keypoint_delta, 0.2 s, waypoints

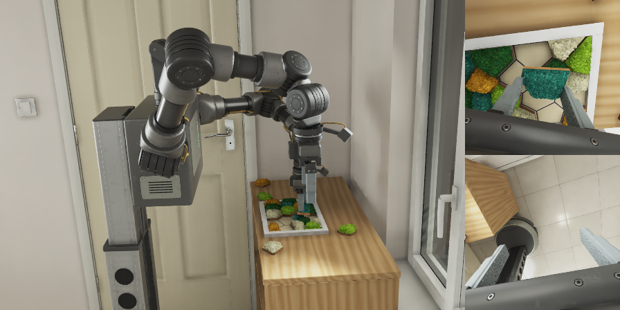R 154 462 1182, 0 100 0, -4 0 -100, 110. L 226 816 1919, 1 100 0, -32 0 -95, 58. Base. Camera 895, -2 30 95, 100 5 0

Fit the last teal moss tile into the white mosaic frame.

R500500500 L455500466515500509481500494 B500500500
